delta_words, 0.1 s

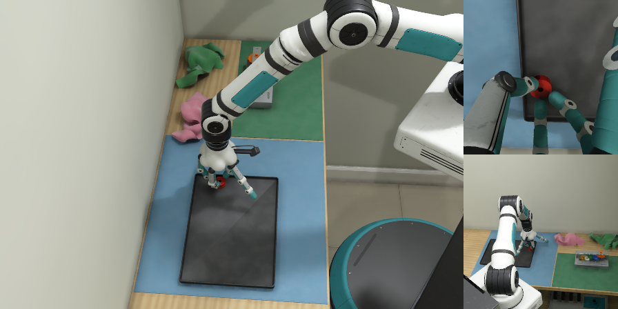R -70 1272 949, 0 100 0, -84 -1 -54, 22, tips 0 -19 146, 113 -37 129, 12 15 147, -11 15 146, -112 -37 130. Camera 1307, -2 78 63, 100 3 0

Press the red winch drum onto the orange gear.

R right 0 tipaway 0 close 1t500501500i500500500m500500499r501500500l499500499
